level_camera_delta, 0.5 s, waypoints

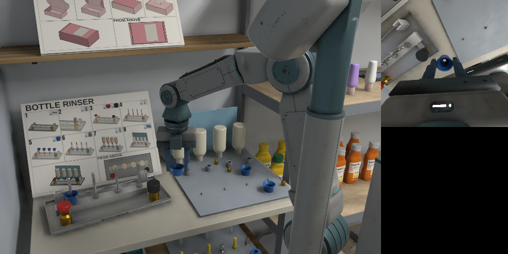R -40 510 934, 0 100 0, 100 0 -4, 41. Base. Camera 633, 0 38 93, 100 0 0

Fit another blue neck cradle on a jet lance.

R303459483500512500499 B500500500
